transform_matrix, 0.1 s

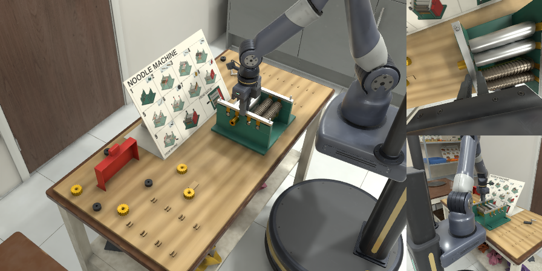R 414 192 895, 0 0 -100, -10 -99 0, 14. Base. Camera 16 1198 1791, 35 -63 -69, -87 -49 1
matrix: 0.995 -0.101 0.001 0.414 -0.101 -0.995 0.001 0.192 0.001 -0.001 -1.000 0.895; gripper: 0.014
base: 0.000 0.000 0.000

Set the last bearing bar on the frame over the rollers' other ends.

matrix: 0.995 -0.101 0.002 0.413 -0.101 -0.995 0.001 0.192 0.002 -0.002 -1.000 0.890; gripper: 0.001
